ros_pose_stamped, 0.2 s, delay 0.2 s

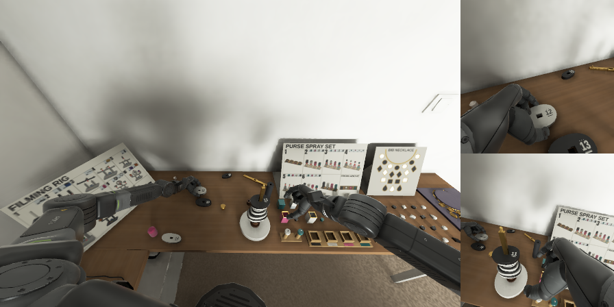R 400 -101 1001, -6 46 -89, 99 12 0, 43, tips 15 7 125, 15 86 125, 7 44 74, -10 40 66, -22 39 59. L 517 325 775, 13 -52 -85, -97 -25 0, 30, tips 16 -15 125, 15 -76 126, 6 -44 73, -10 -40 65, -22 -39 59. Base. Head 15 42. Camera 72 22 1496, 72 20 -66, 26 -97 0
right_pose: {position: {x: 0.3996, y: -0.1008, z: 1.0013}, orientation: {x: -0.642, y: -0.728, z: -0.159, w: 0.179}}
right_gripper: {position: 0.0435}
right_thumb: {thumb_x: 0.0151, thumb_y: 0.0066, thumb_z: 0.1246}
right_index: {index_x: 0.0148, index_y: 0.0862, index_z: 0.1255}
right_middle: {middle_x: 0.0065, middle_y: 0.0439, middle_z: 0.0739}
right_ring: {ring_x: -0.0099, ring_y: 0.0401, ring_z: 0.0658}
right_little: {little_x: -0.0215, little_y: 0.0391, little_z: 0.0592}
left_pose: {position: {x: 0.5166, y: 0.3247, z: 0.7745}, orientation: {x: 0.759, y: -0.589, z: 0.219, w: 0.171}}
left_gripper: {position: 0.0305}
left_thumb: {thumb_x: 0.0159, thumb_y: -0.0146, thumb_z: 0.1247}
left_index: {index_x: 0.0154, index_y: -0.0762, index_z: 0.1256}
left_middle: {middle_x: 0.0064, middle_y: -0.0440, middle_z: 0.0735}
left_ring: {ring_x: -0.0097, ring_y: -0.0402, ring_z: 0.0650}
left_little: {little_x: -0.0215, little_y: -0.0390, little_z: 0.0587}
base: {forward: 0.0000, left: 0.0000, turn_left: 0.000}
head: {pan: 0.264, tilt: 0.724}

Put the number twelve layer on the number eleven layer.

right_pose: {position: {x: 0.3999, y: -0.1006, z: 1.0012}, orientation: {x: -0.642, y: -0.728, z: -0.159, w: 0.179}}
right_thumb: {thumb_x: 0.0157, thumb_y: 0.0068, thumb_z: 0.1246}
right_index: {index_x: 0.0146, index_y: 0.0865, index_z: 0.1254}
right_middle: {middle_x: 0.0065, middle_y: 0.0439, middle_z: 0.0740}
right_ring: {ring_x: -0.0099, ring_y: 0.0401, ring_z: 0.0659}
right_little: {little_x: -0.0213, little_y: 0.0391, little_z: 0.0593}
left_pose: {position: {x: 0.5097, y: 0.3094, z: 0.8275}, orientation: {x: 0.763, y: -0.584, z: 0.219, w: 0.170}}
left_gripper: {position: 0.0145}
left_thumb: {thumb_x: 0.0167, thumb_y: -0.0371, thumb_z: 0.1206}
left_index: {index_x: 0.0170, index_y: -0.0546, index_z: 0.1205}
left_middle: {middle_x: 0.0064, middle_y: -0.0440, middle_z: 0.0693}
left_ring: {ring_x: -0.0096, ring_y: -0.0402, ring_z: 0.0609}
left_little: {little_x: -0.0206, little_y: -0.0396, little_z: 0.0548}
base: {forward: 0.0001, left: 0.0002, turn_left: -0.001}
head: {pan: 0.266, tilt: 0.724}
